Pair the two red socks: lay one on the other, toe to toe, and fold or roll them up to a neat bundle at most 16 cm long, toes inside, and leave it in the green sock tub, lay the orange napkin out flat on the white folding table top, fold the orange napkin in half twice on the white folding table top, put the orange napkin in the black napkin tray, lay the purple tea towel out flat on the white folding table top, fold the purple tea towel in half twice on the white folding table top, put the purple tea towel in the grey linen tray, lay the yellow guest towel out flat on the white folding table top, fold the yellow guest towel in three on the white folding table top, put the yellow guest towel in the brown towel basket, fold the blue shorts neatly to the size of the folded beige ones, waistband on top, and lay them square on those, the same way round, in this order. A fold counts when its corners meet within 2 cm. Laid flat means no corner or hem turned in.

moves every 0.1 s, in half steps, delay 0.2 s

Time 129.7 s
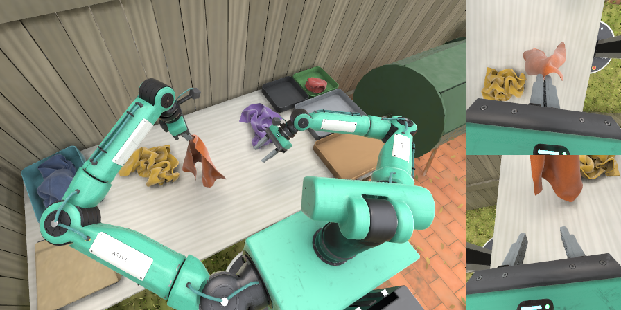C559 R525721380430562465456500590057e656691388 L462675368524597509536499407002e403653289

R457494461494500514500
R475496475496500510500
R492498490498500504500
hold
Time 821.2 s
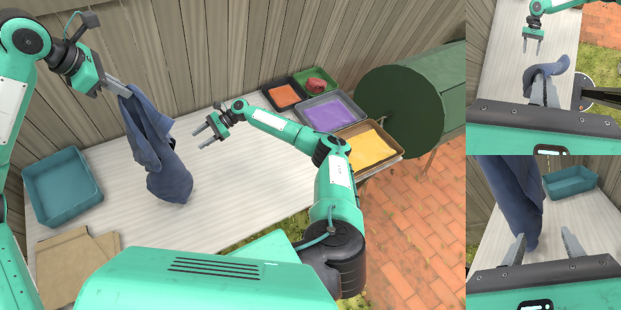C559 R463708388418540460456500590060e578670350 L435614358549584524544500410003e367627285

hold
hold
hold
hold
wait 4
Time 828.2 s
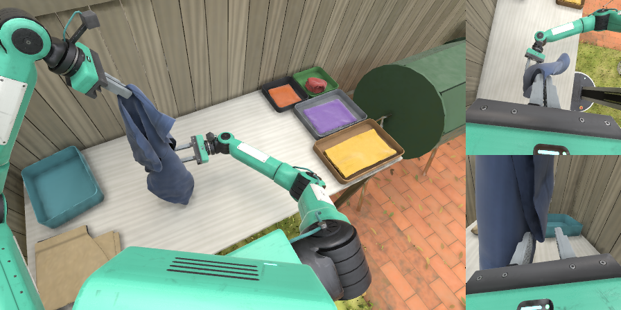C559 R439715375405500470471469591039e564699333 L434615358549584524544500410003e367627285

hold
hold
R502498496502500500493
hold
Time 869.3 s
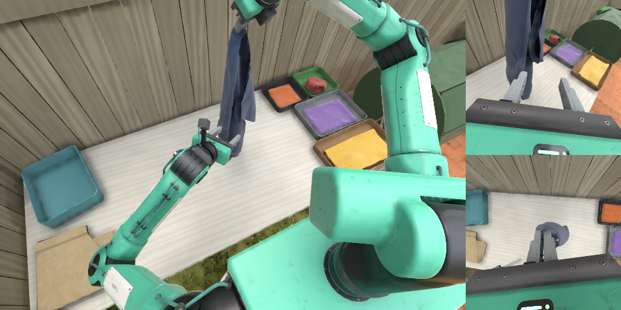C559 R502599403463584541575500566003e603598383 L496661363544542579588500452056e416693270

hold
hold
hold
hold
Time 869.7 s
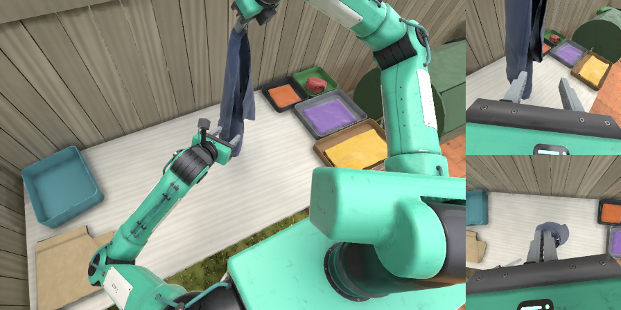C559 R502599403463584541575500566003e603598383 L496661363544542579588500452056e416693270

hold
hold
hold
hold
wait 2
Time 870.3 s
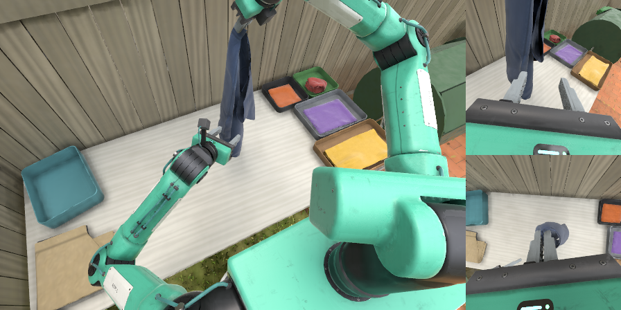C559 R502599403463584541575500566003e603598383 L496661363544542579588500452056e416693270

hold
hold
hold
hold
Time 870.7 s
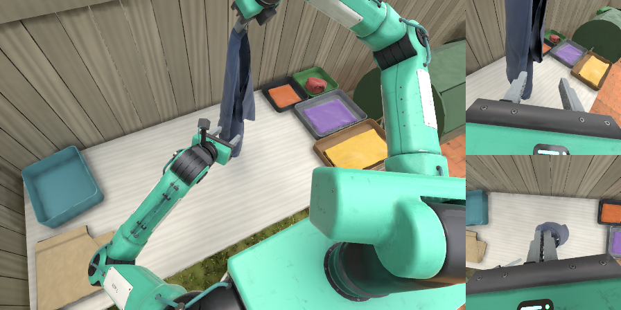C559 R502599403463584541575500566003e603598383 L496661363544542579588500452056e416693270

hold
hold
hold
hold
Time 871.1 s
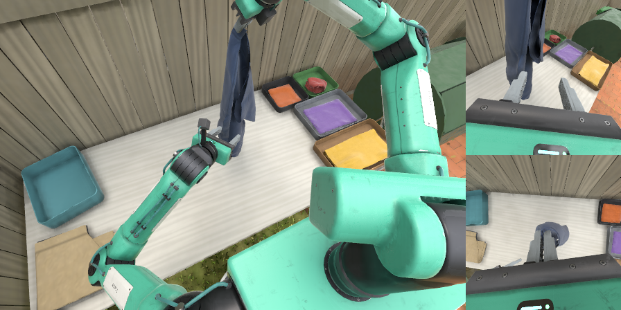C559 R502599403463584541575500566003e603598383 L496661363544542579588500452056e416693270

hold
hold
hold
hold
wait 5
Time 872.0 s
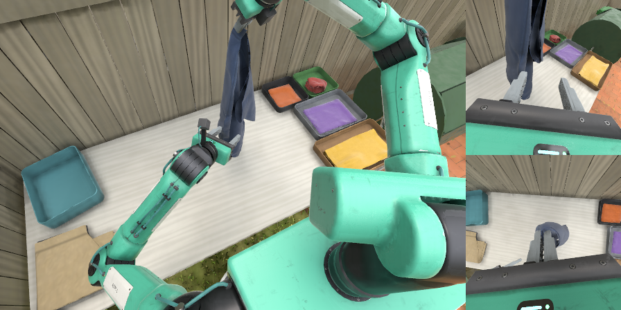C559 R502599403463584541575500566003e603598383 L496661363544542579588500452056e416693270

hold
hold
hold
hold
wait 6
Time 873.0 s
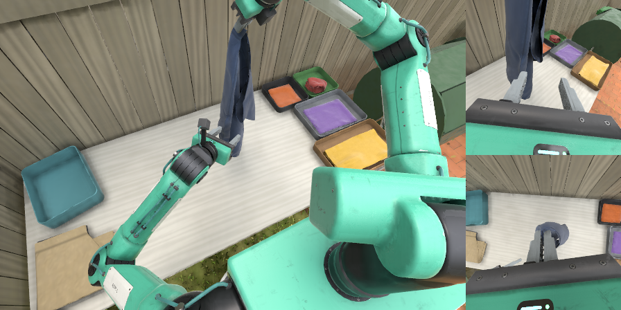C559 R502599403463584541575500566003e603598383 L496661363544542579588500452056e416693270

hold
hold
hold
hold
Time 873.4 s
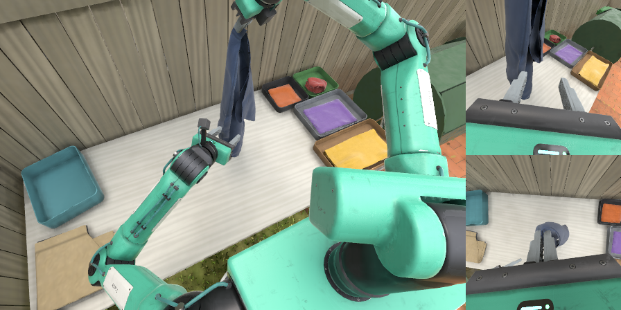C559 R502599403463584541575500566003e603598383 L496661363544542579588500452056e416693270

hold
L513514528502496492491
L525528559502494484482
R502496498 L530536573502492482500
L527532569504492484500
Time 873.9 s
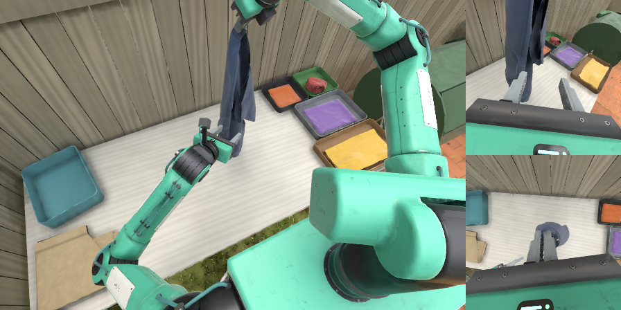C559 R502599402464584541575500566003e603598383 L498663367544540581588497453046e418694271

L517520542504494490500
L508506512
L500498496500500498500
hold
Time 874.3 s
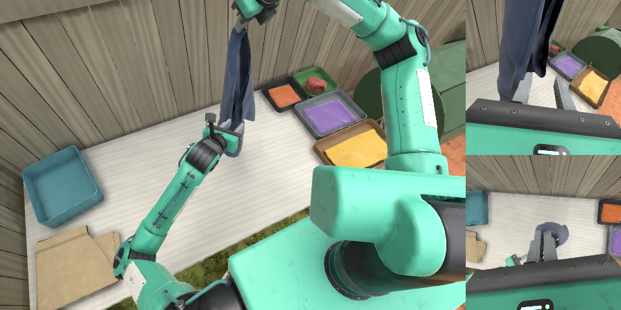C559 R502599403463584541575501566003e603598383 L502669380544534583590490457038e428701274

hold
hold
hold
hold
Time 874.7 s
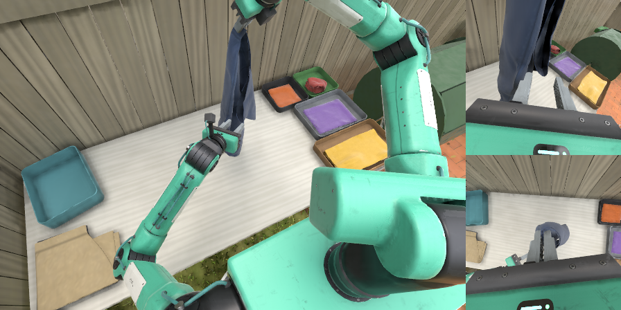C559 R502598402463584541575500566003e603598383 L502669379544534583590489457038e429701274

hold
hold
hold
hold
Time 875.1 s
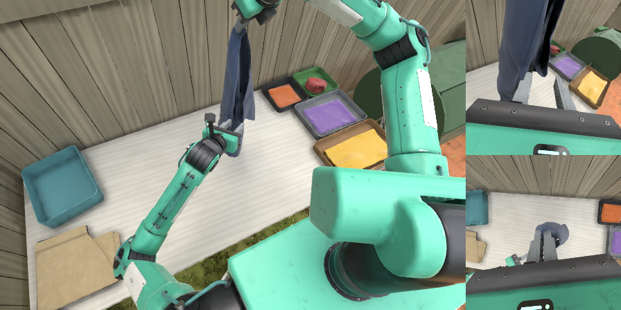C559 R502599403463584541575500566003e603598383 L502668379544534583590489457038e429701274

hold
hold
hold
hold
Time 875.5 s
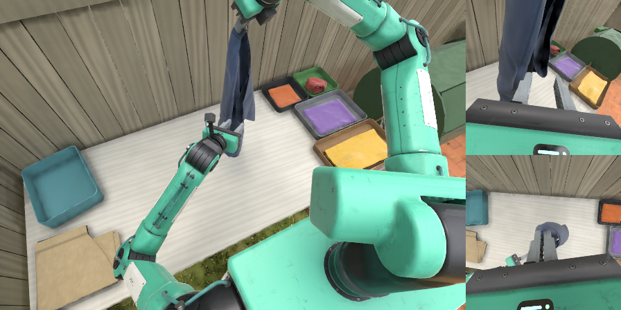C559 R502599403463584541575500566003e603598383 L502669379544534583590489457038e429701274

hold
hold
hold
hold
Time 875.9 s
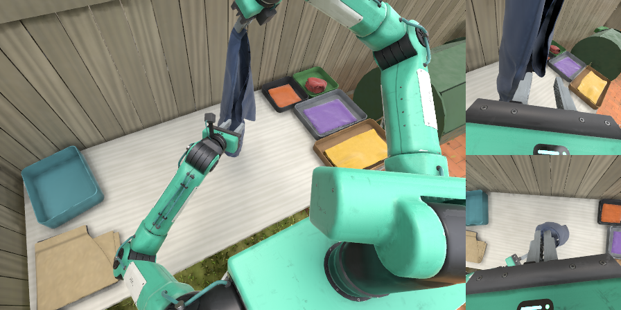C559 R502599403463584541575500566003e603598383 L502669379544534583590489457038e429701274

L512508518
L523518541
L527520547
L523516541500500500503
L519510530
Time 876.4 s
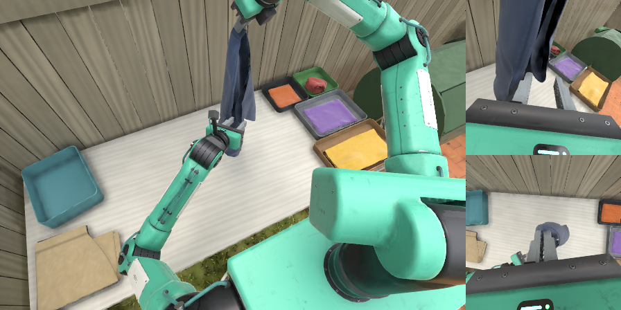C559 R502598402464584541575500566003e603598383 L505671385544534583589489457038e431702277

L514506522500500500476
L506504512
L502500506
hold
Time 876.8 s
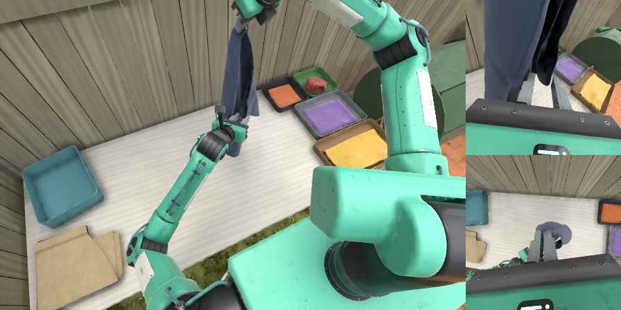C559 R502599403463584541575500566003e603598383 L509674392544534583589489457018e436702282

hold
L500498496502498500494
hold
L500498498500500500500
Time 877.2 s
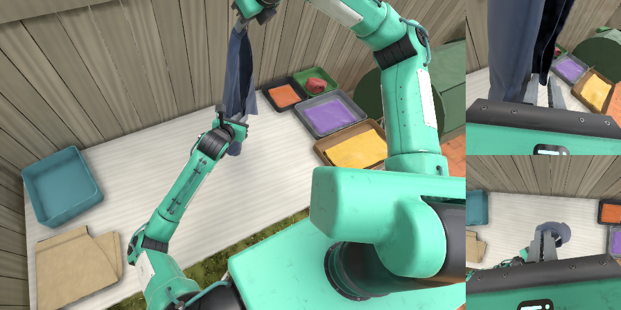C559 R502599403463584541575500566003e603598383 L509674393544534583590489457010e436701282

L500498498
hold
L500498496500500500497
hold
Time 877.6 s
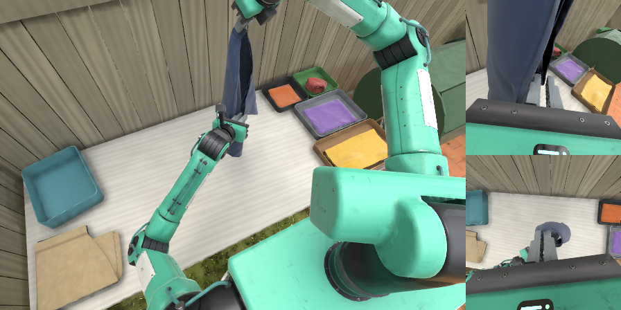C559 R502599403463584541575500566003e603598383 L509674393544534583590489457010e437702282

L500498498500500500505
hold
hold
L500498496500500500495
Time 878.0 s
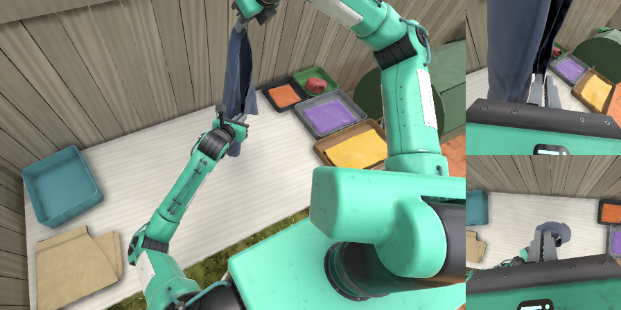C559 R502599403463584541575500566003e603598383 L509674393544534583590489457006e437702282

hold
hold
hold
hold
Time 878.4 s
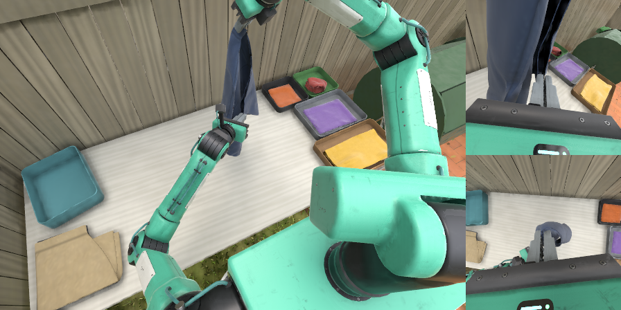C559 R502599403463584541575500566003e603598383 L509674393544534583590489457002e437702282

hold
L500498498
hold
hold
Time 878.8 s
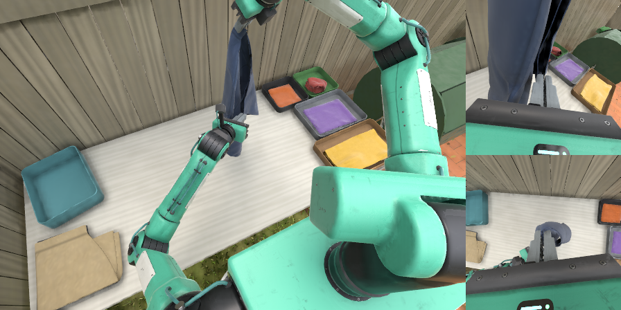C559 R502599403463584541575500566003e603598383 L509674393544534583590489457002e437702282

hold
hold
hold
hold
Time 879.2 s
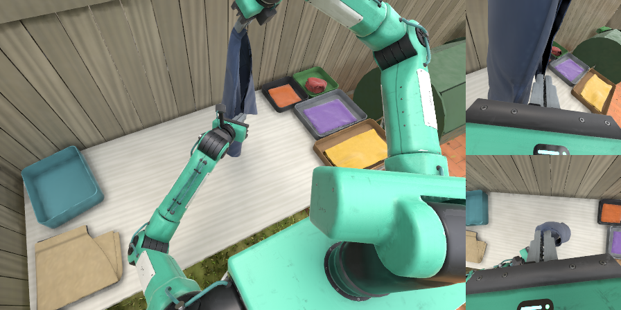C559 R502599403463584541575500566003e603598383 L509674393544534583590489457002e437702282

hold
hold
hold
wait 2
L496504486502500500514
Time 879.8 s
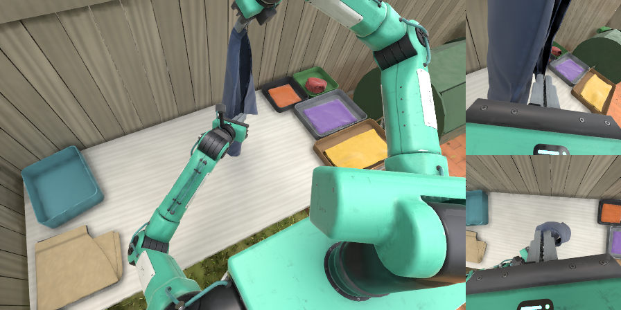C559 R502599403463584541575500566003e603598383 L509674393544534583590489457002e437702282

L495510476502500500528
L495516476
L496520482500500500507
L500516488
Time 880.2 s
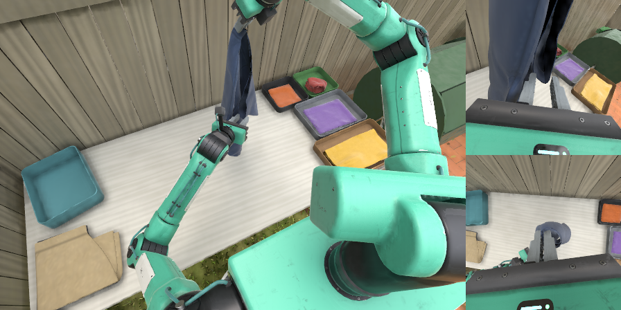C559 R502599403463584541575501566003e603598383 L508675391544534583590489457030e436703280

L502504496500500500507
L504500502
L504500502
hold
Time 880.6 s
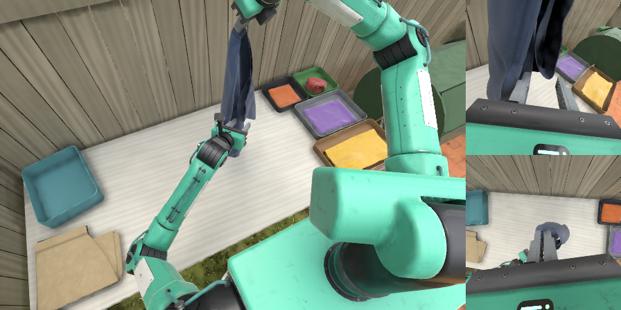C559 R502599402463584541575500566003e603598383 L508678389544534583590489457044e436704277

hold
hold
hold
hold
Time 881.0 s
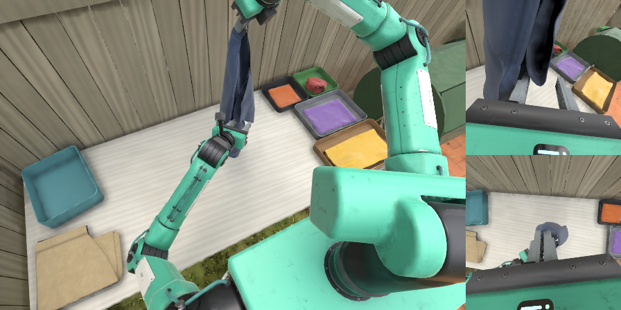C559 R502599403463584541575500566003e603598383 L508679389544534583590489457044e436704277

hold
hold
hold
hold
